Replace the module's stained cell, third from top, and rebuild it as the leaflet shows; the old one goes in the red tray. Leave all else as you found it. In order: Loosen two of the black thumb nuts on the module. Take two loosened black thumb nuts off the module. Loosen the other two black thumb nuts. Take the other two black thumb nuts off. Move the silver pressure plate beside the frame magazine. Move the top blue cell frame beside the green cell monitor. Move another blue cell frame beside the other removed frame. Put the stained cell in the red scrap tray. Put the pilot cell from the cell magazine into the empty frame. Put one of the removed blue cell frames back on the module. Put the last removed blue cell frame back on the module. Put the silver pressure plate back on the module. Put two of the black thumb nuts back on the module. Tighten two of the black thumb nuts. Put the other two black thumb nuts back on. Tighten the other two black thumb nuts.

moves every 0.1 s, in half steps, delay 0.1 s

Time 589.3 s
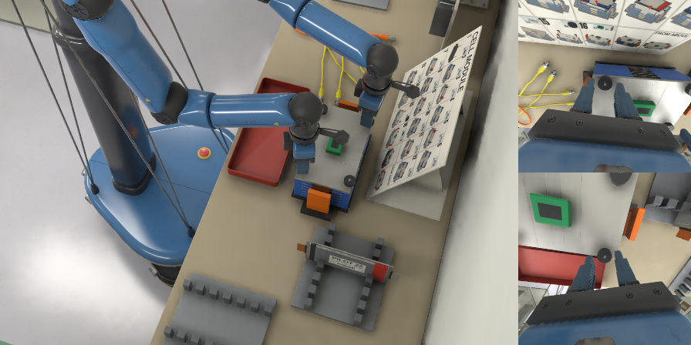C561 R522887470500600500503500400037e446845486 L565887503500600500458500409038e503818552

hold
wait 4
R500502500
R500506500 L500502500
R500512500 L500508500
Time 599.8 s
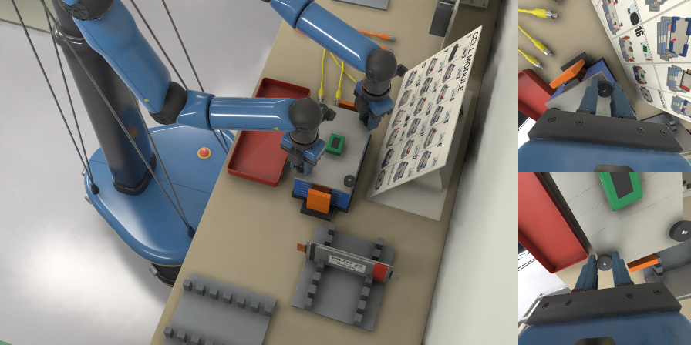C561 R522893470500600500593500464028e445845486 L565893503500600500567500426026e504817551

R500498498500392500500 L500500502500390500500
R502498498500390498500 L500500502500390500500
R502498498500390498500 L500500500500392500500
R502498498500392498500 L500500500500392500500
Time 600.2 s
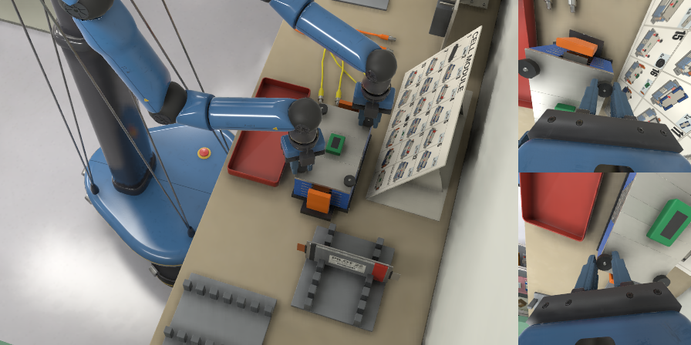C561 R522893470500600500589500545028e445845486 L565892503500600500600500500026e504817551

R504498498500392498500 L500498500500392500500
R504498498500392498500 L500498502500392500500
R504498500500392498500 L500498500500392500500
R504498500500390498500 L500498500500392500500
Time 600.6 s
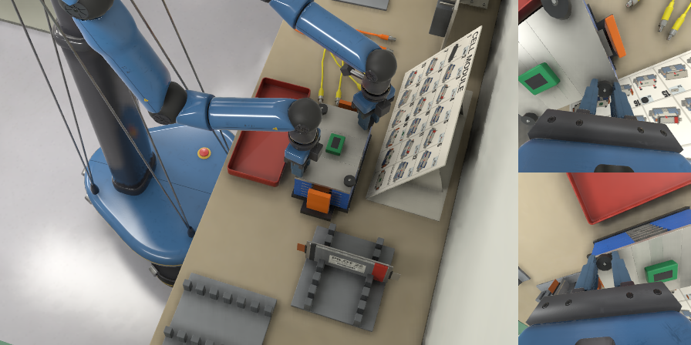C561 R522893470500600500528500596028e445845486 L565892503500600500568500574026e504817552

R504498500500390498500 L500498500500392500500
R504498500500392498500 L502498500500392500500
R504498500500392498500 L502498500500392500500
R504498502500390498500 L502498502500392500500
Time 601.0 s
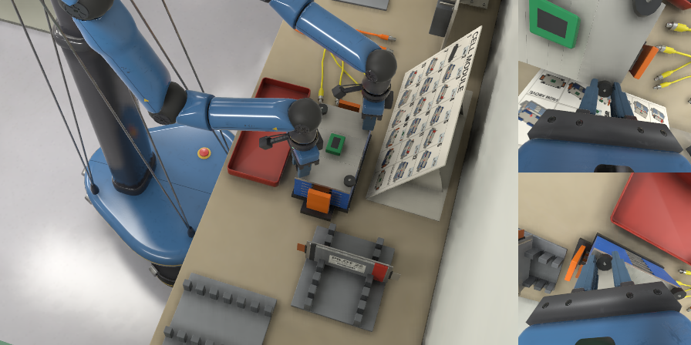C561 R522893470500600500448500586028e445845486 L565892503500600500491500600026e504817551

R504498502500390498500 L502498502500392500500
R504498502500390498500 L502498502500392500500
R502498502500392498500 L502498502500392500500
R502498502500392498500 L500498502500392500500
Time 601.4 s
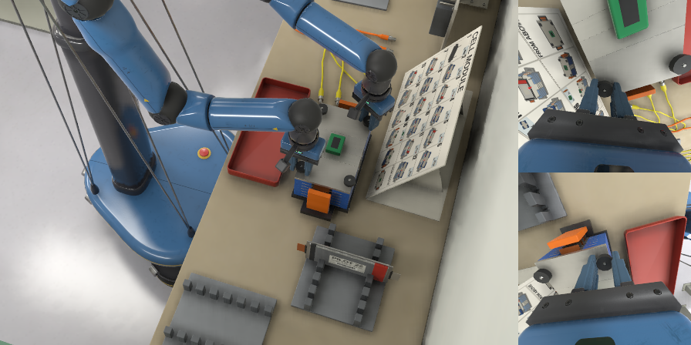C561 R522893469500600500402500519028e445845486 L565892503500600500421500561026e504817551

R502498504500392500500 L500498502500392500500
R502498504500392500500 L500498502500392500500
R500498502500392500500 L500498502500392500500
R500498502500392500500 L500498502500392500500
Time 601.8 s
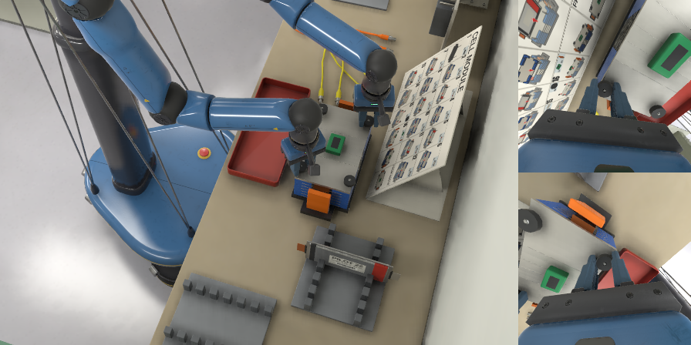C561 R522893470500600500420500441028e445845486 L565892503500600500402500483026e504817552

R500498502500400500514 L500498502500400500515
R500498502500438500509 L500498502500438500511
hold
hold
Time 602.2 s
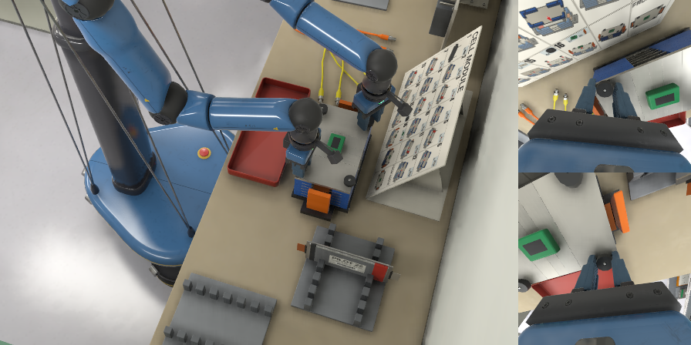C561 R522893470500600500456500410028e445845486 L566892503500600500421500439041e504817552

R500498502500500500500
L500500500
hold
hold
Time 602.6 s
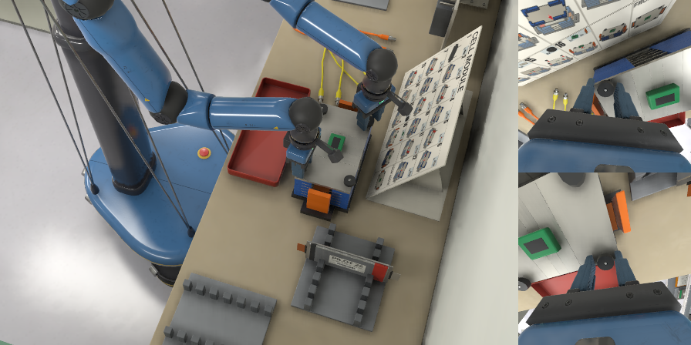C561 R523893470500600500457500410037e445845486 L566892503500600500421500439037e504817552

hold
hold
R498498500500546500500 L498500500500546500500
R498498500500592500500 L500500500500592500500
R500500500500606500500 L500500500500606500500
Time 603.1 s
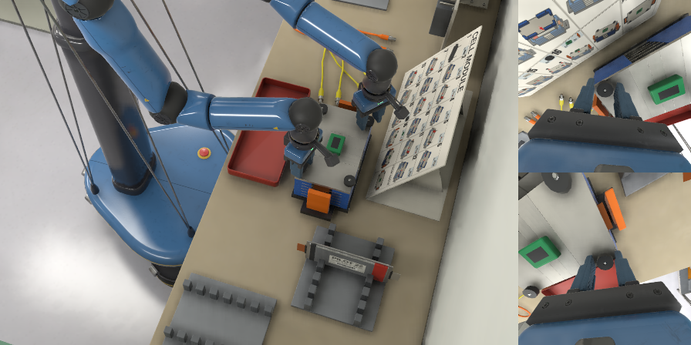C561 R522892470500600500428500430037e445845486 L566892503500600500405500470037e504817551

R500500500502608500500 L500498500500606498500
R500500500502608500500 L498500500500606500500
R498500500500608500500 L498500500502608500500
R500500500500608500500 L500498500500608500500
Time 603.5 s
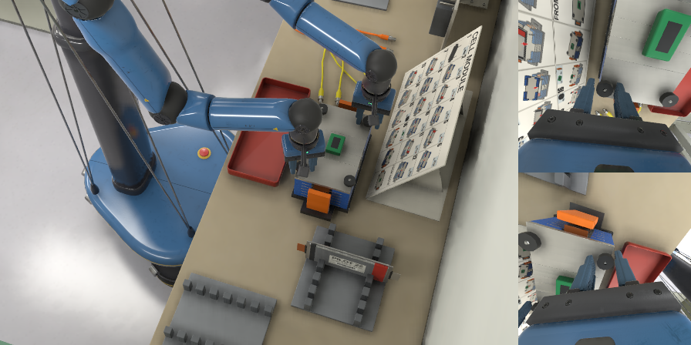C561 R522893470500600500400500505037e445845486 L566892503500600500413500549037e504817551

R500498500500608500500 L500498502500608500500
R500498500500608502500 L500498502500608500500
R500500502500606502500 L500500500500608500500
R500500502500606500500 L500500500500608500500
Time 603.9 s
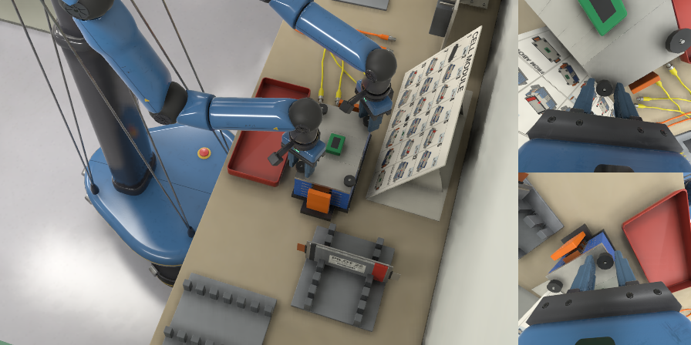C561 R522893470500600500436500577037e445845486 L566892503500600500478500597037e504817552

R500498500500608500500 L500500500502608500500
R498498500500608500500 L500500500502606500500
R498500500500608500500 L500498500500606500500
R500500500500608500500 L498498500500608500500
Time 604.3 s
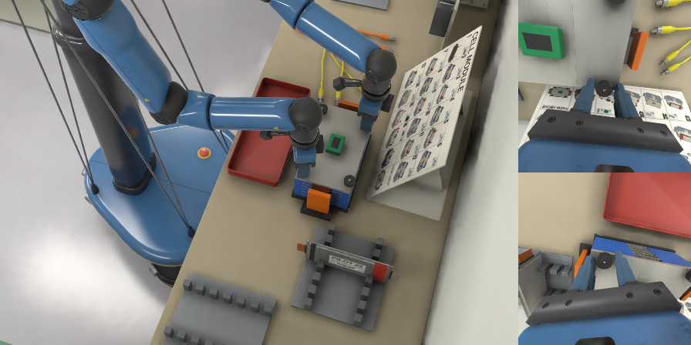C561 R522892470500600500514500599037e445845486 L566892503501600500556500583037e504817552

R500500500500606500500 L498500500500608500500
R500498500500606500500 L500500500502608500500
R500500500500608500500 L500498500502608500500
R500500500500608500500 L500498500500606500500
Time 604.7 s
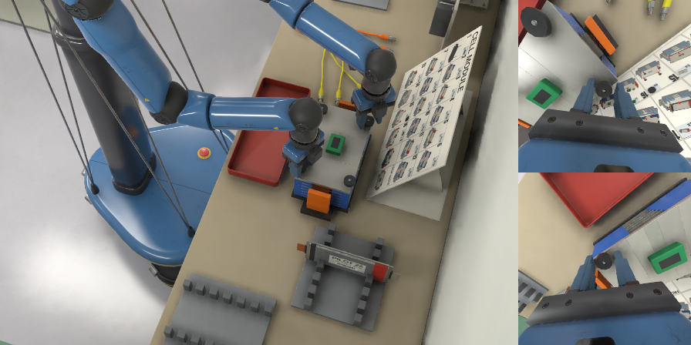C561 R522893470500600500582500557037e445845486 L566892503501600500599499514037e504817552

R498500500500608500500 L500500500500608500500
R500498500500608498500 L500500500500608500500
R500498500500608498500 L500498500502606500500
R500500500502608500500 L500498500502606500500
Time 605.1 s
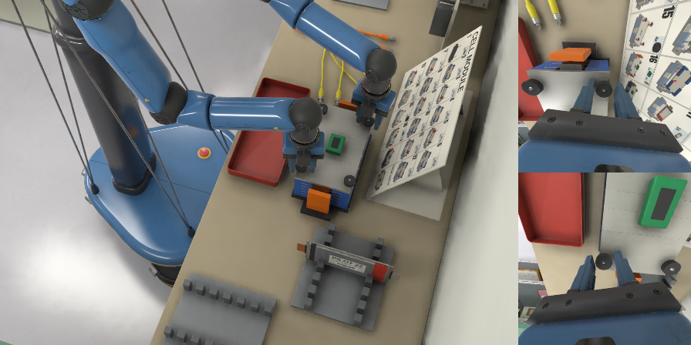C561 R522892470500600500597500477037e445845486 L566892503501600500577500437037e504817552

R498500500502608500500 L498500500500608500500
R500500500500608500500 L500500500500608500500
R500500500500606500500 L500500500500608500500
R500498500500606500500 L500498500500608500500
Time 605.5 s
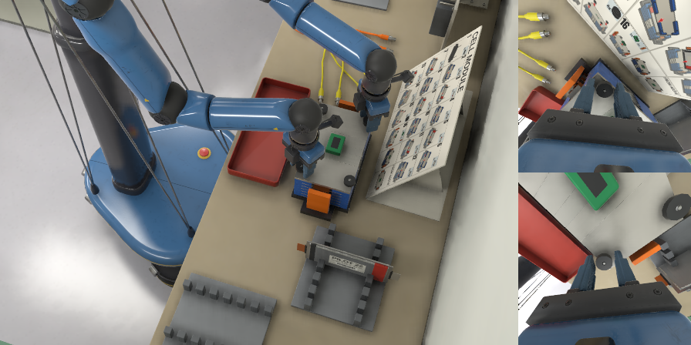C561 R522893470500600500549500413037e445845486 L566892503501600500505500400037e504817552

R498498500500600500500 L498500502500600500500
R500498502500562500500 L500500500500562500500
R500500502 L500500500
R500500500500502500500 L500498500500502500500
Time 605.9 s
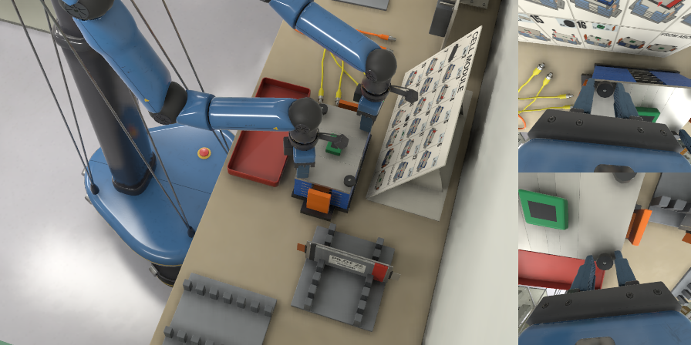C561 R522892470500600500503500400037e445845486 L566892503501600500458500409037e504817552

R498500500500500500463 L500498500500500500463
hold
L498500500
hold
hold
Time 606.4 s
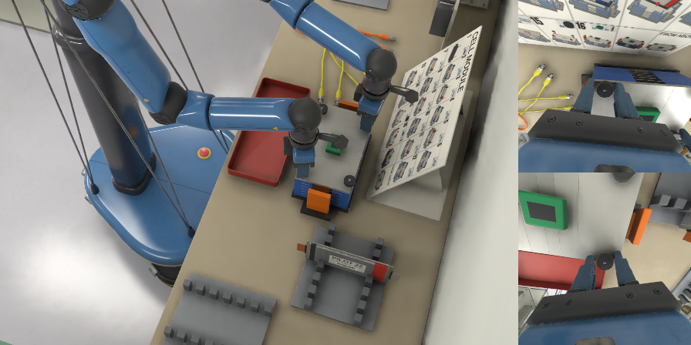C561 R522893470500600500503500400027e445845486 L566892503500600500458500409031e504817552

hold
R500500500500492500500 L500498502502492500500
R500500500500454500500 L500498502500454500500
R500498500500414500500 L500498502500414500500
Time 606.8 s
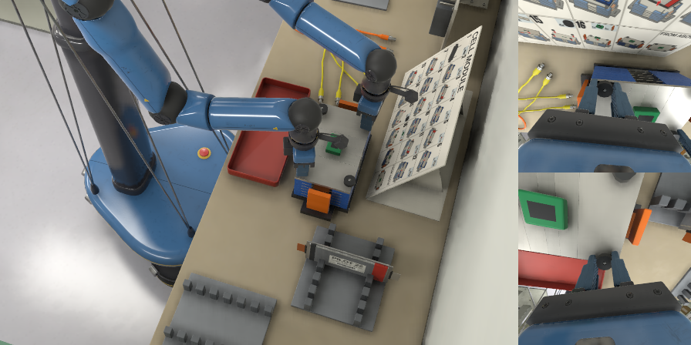C561 R522893470500600500511500401027e445845486 L565892503500600500465500406028e504817552

R500498500500396500500 L500498502500396500500
R500498500500392500500 L500498502500392500500
R500498500500392500500 L500498502500392500500
R500498500500392500500 L500498502500392500500
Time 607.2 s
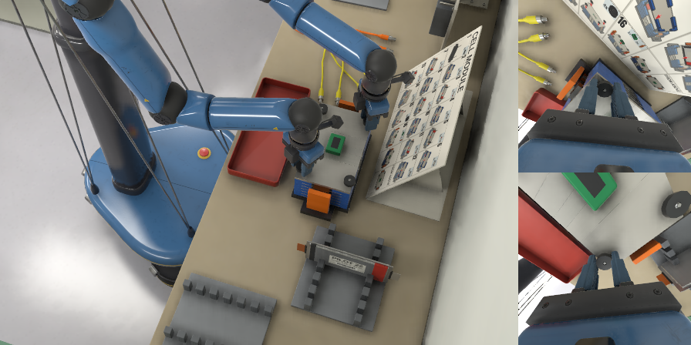C561 R522892470500600501578500438027e445845486 L565892503500600500542500409028e504817552

R500498500500392500500 L500498502500392500500
R502498500500394500500 L500498502500392500500
R502498500500394498500 L500498500500392500500
R502498500500392498500 L500498500500392500500
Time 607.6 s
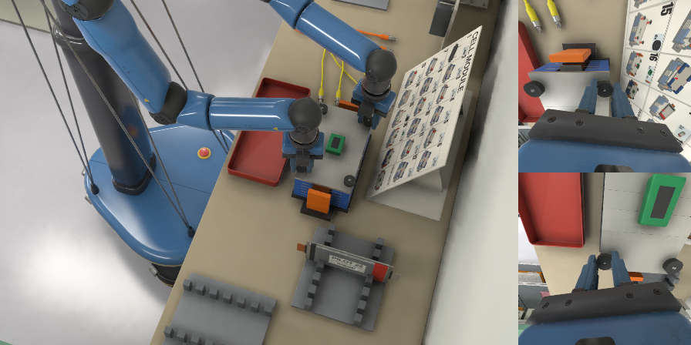C561 R522892470500600501599500515027e445845486 L565892503500600500595500469028e504817551

R502498500500392498500 L500498500500392498500
R502498500500392498500 L500498502500392498500
R502498500500392498500 L500498502500392498500
R502498500500392498500 L500498502500392498500
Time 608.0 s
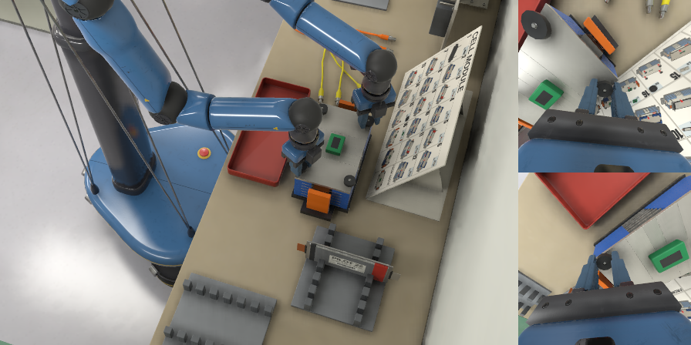C561 R522892470500600500556500583027e445845486 L565892503500600500587500550028e504817551

R502498500500392498500 L502498502500392498500
R502498500500392498500 L502498502500392498500
R502498500500392498500 L502498502500392498500
R502498500500392498500 L502498502500392498500
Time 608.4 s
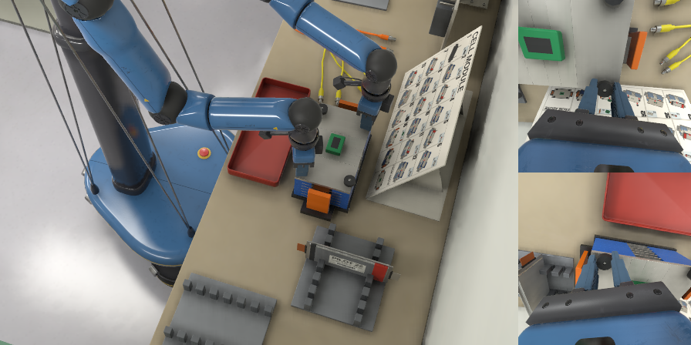C561 R522892470500600500476500597027e445845486 L565892503500600500522500598028e504817552

R502498502500392500500 L502498502500392498500
R502498502500392500500 L502498502500392500500
R502498502500392498500 L502498502500392500500
R502498502500392498500 L502498502500392498500
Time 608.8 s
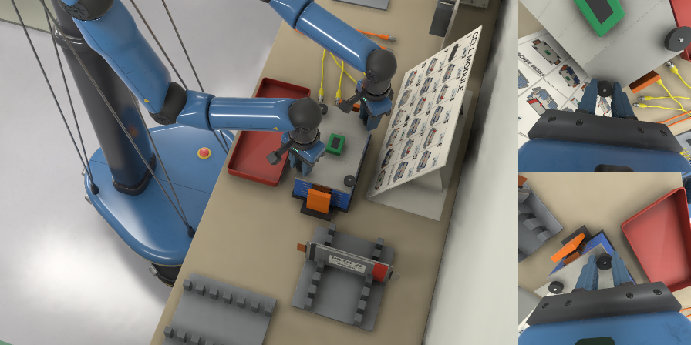C561 R522892470500600500412500548027e445845486 L565892503500600500443500582028e504817551

R502498502500392500500 L502498502500392498500
R502498502500394500500 L500498502500394498500
R502498502500392498500 L500498502500392498500
R502498502500392498500 L500498502500392498500
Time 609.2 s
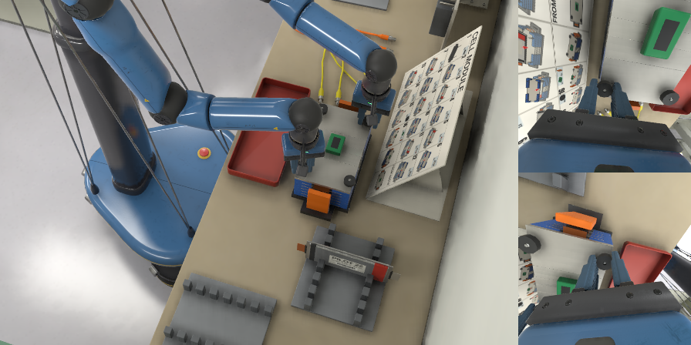C561 R522892470500600500405500468027e445845486 L565892503500600500401500513028e504817552

R500498502500392500500 L500498502500392498500
R500498502500400500515 L500498502500400498515
R500498502500438498510 L500498502500438498509
hold
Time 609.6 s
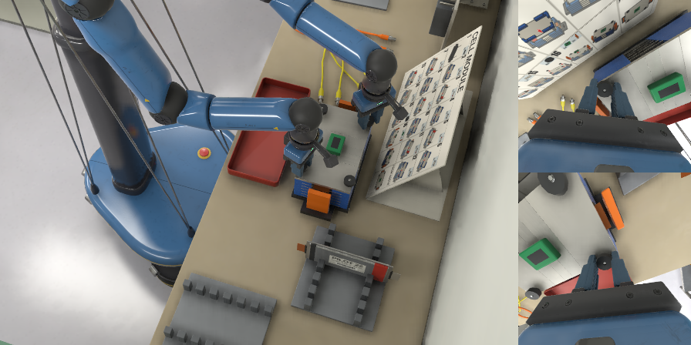C561 R522892470500600500453500412027e445845486 L565892503500600500419500442028e504817552

hold
L500500500500500500500
hold
hold
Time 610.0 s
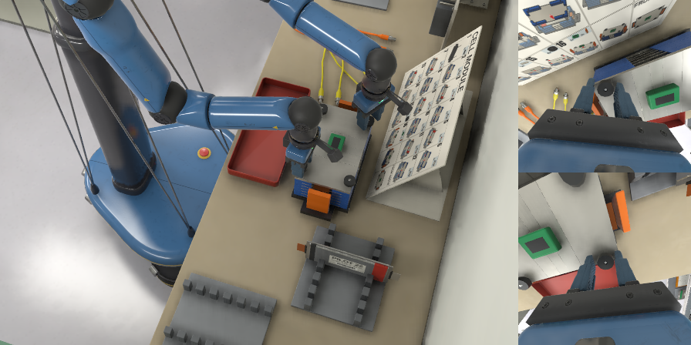C561 R522892470501600500456500410037e445845486 L566892503500600500421500438037e504817552

hold
hold
hold
R500500500500544502500 L500498500500546500500
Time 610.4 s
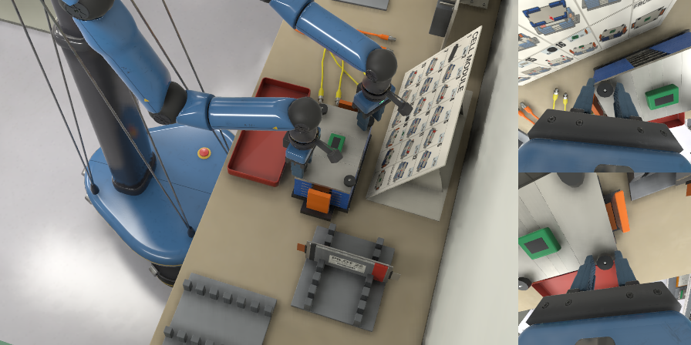C561 R522892470501600500456500410037e445845486 L566892503500600500421500438037e504817552

R500500500500590502500 L500500500500592500500
R500498500500606500500 L500500500500606500500
R500498500500608500500 L498500500500608500500
R500500500500608500500 L498498500500608500500
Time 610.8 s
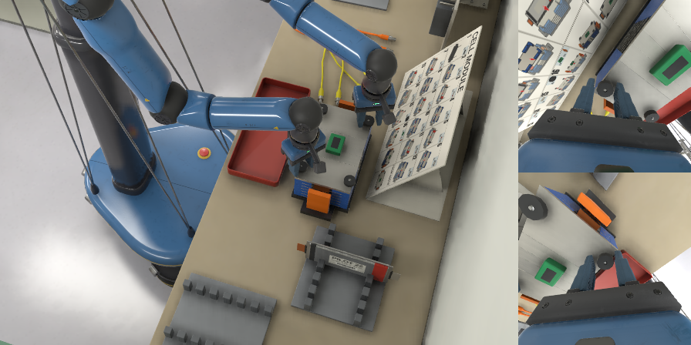C561 R522892470500600500407500464037e445845486 L566892503500600500400500510037e504817552

R500500500500608500500 L500500500502608500500
R498500500500608500500 L500500500502608500500
R500500500500608500500 L500498500500608500500
R500500500500608500500 L500498500500608500500
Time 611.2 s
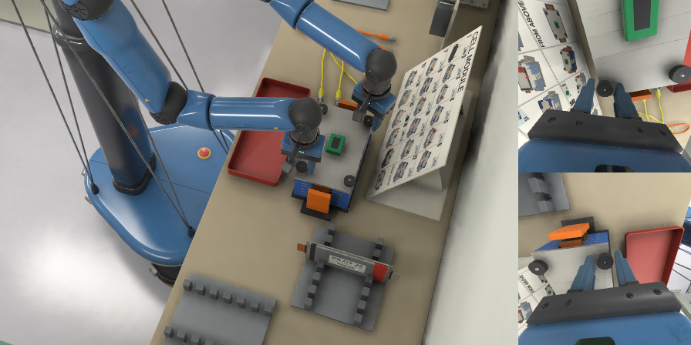C561 R522892470500600500411500545037e445845486 L566892503501600500440500580037e504817552

R500498500500608500500 L500500502500608500500
R498498500500608500500 L498500502500608502500
R500500500500606500500 L498500500502608502500
R500500500500606500500 L500500500500606500500
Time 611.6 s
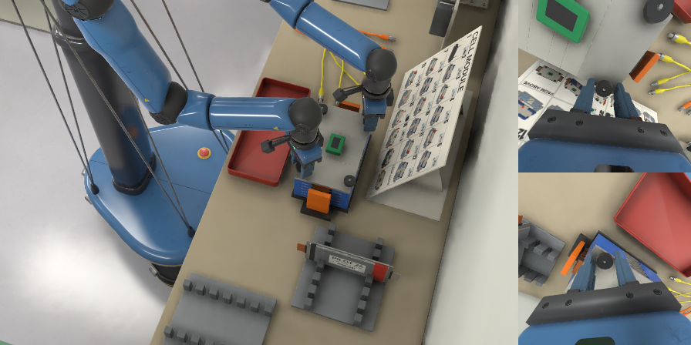C561 R522892470500600500473500596037e445845486 L565892503500600500519500598037e504817551

R500500500500608500500 L500500500500606500500
R500500500500608500500 L500500500500608500500
R500500502500608500500 L500498500500608500500
R500498500500608500500 L500498500500608500500
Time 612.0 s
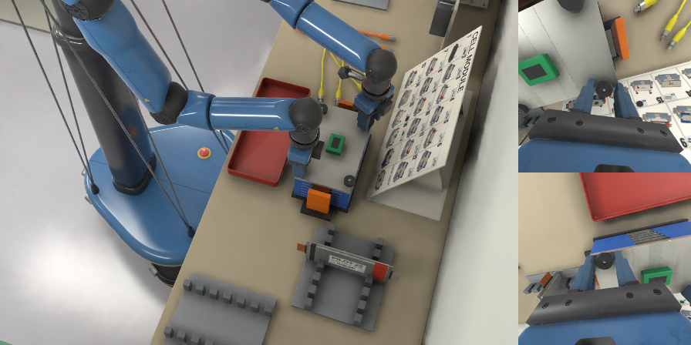C561 R523892470500600500553500585037e445845486 L566892503500600500585500553037e504817552

R498498500500606500500 L500500500500608500500
R498500500500606500500 L500500500500608500500
R500500500500608500500 L500498500500606500500
R500500500500608500500 L500498500500606500500
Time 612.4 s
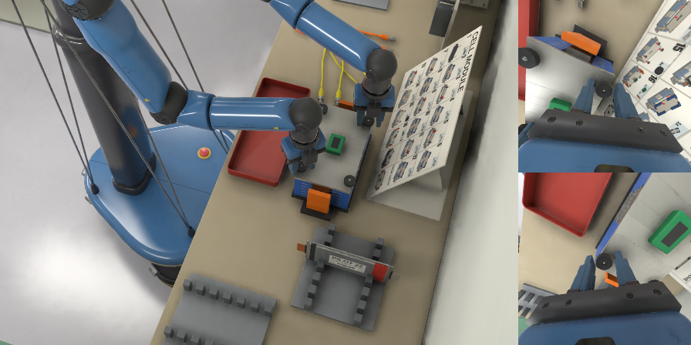C561 R522892470500600500598500519037e445845486 L566892503500600500596500473037e504817552

R500500500500608500500 L500500500500608500500
R500500500500608500500 L498500500500608500500
R500498500500608498500 L498500500500608500500
R498498500500608498500 L500500500500608500500
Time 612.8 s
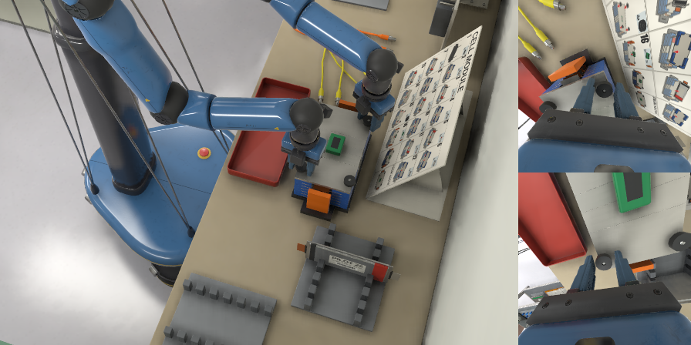C561 R523892470500600500580500440037e445845486 L566892503500600500545500411037e504817552

R498500500500606500500 L500498500500608498500
R500500500500606500500 L500500500500608498500
R500500502500600500500 L498500500502600500500
R500500502500562500500 L500498500500562500500
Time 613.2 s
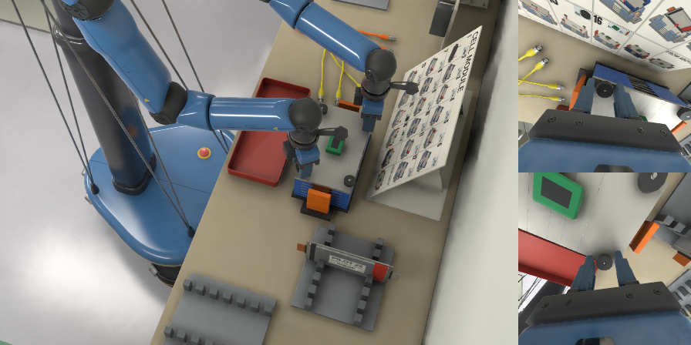C561 R522892470500600500513500401037e445845486 L566892503501600500467501406037e504817551

R500500500500520500500 L500500500500520500500
R500498500500504500500
R500498500500500500463 L500498500500500500463
hold
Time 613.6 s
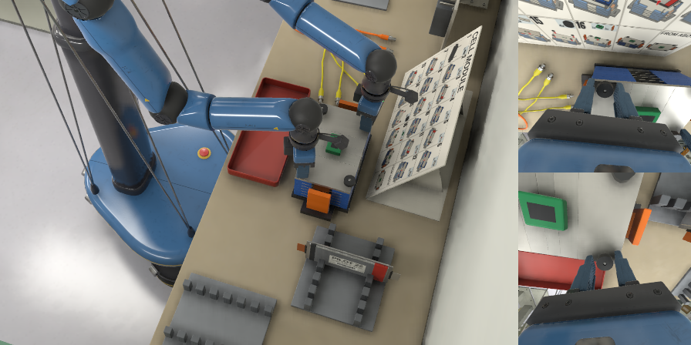C561 R522892470500600500503500400037e445845486 L566892503501600500458500409037e504817551

hold
hold
hold
hold
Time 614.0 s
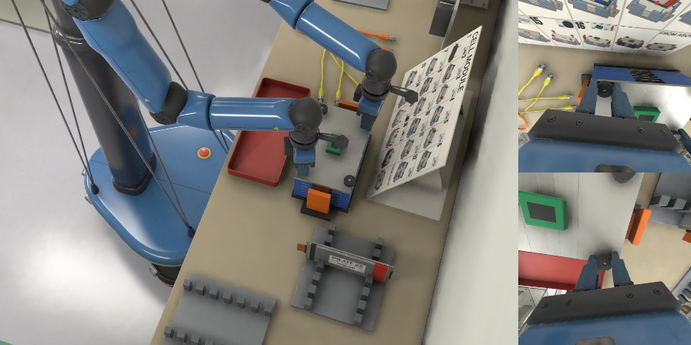C561 R522892470500600500503500400027e445845486 L566892503500600500458500409028e504817551

R498500500500492500500 L500500502500492500500
R498500500500454500500 L500500502500454500500
R498500500500414500500 L500500502500412500500
R498500500500396500500 L500500502500394500500
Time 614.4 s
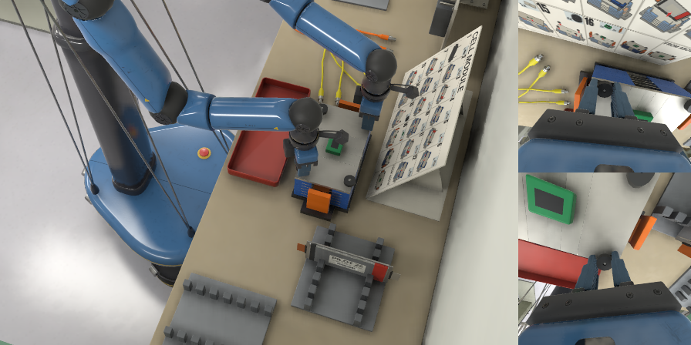C561 R522892470500600500537500407027e445845486 L566892503500600500491500400027e504817551

R500500500500392500500 L500500502500392500500
R500500498500392500500 L500500502500392500500
R500500498500392500500 L500500500500392500500
R500500498500392500500 L500500500500390500500
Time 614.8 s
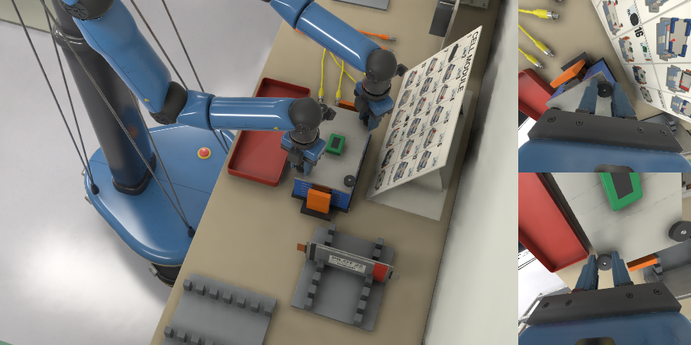C561 R522892470500600500594500465027e445845486 L566892503500600500567500426027e504817551

R500500498500392500500 L500500500500392498500
R502500498500392500500 L500500500500394498500
R502500498500392500500 L500500500500392500500
R502500498500394500500 L500500500500392498500
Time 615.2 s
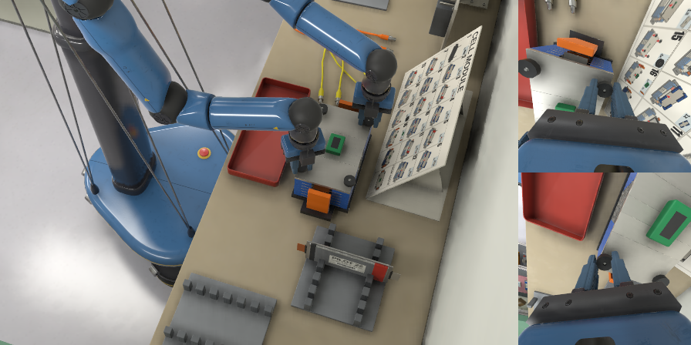C561 R522892470500600500589500545027e445845486 L565892503500600500600500500027e504816551

R502500498500394500500 L500500500500392498500
R504500498500392498500 L502500500500392500500
R504500500500392498500 L502500500500392500500
R504500500500392500500 L502500500500392498500
